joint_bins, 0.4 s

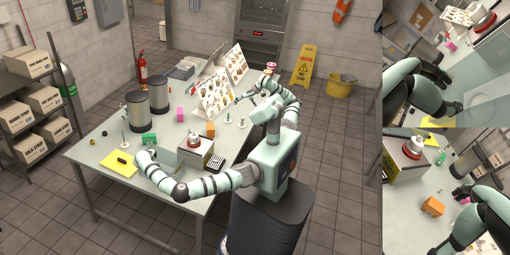R joints 32 85 19 124 136 -111 54, 383 -311 324, -1 0 -100, 87 50 -1, 81, tips 13 -25 95, 18 104 95, 3 105 97. L joints 63 80 -49 76 153 -69 -41, 574 348 202, 14 -25 -96, -50 81 -29, 34, tips 12 -16 104, 18 -63 105, 3 -62 105. Torso joints 231. Base. Camera -314 1077 1314, 51 -61 -61, -77 -64 0

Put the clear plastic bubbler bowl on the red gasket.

128 128 128 128 128 128 128 255 128 128 128 128 128 128 128 128 128 116 111 148 112 122 111 123 108 128 128 128 128 128 128 128 128 128 128 128 128 128
